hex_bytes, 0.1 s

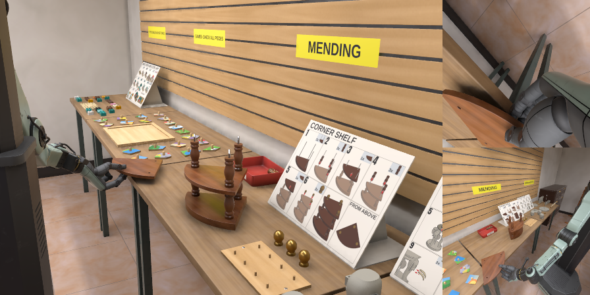R -372 550 1528, 74 -7 67, 5 100 5, 5, tips 20 42 148, 30 67 150, 9 67 149, -13 51 68. Base. Camera 576, 0 29 96, 100 0 0

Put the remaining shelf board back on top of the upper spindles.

7FF7FB7FF800800800FFF7F67F3805800800800800800800800800800800800800
